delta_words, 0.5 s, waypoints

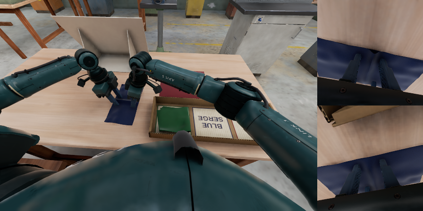R -112 426 360, -26 97 3, -12 0 -99, 39. L -193 426 369, 26 97 -4, 13 0 99, 37. Base. Head 10 52. Camera 442, 0 79 62, 100 0 0

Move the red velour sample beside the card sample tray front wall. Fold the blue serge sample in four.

R down 4 tipaway 0 close 7 L down 4 tipaway 0 close 5 B500500500 E499500
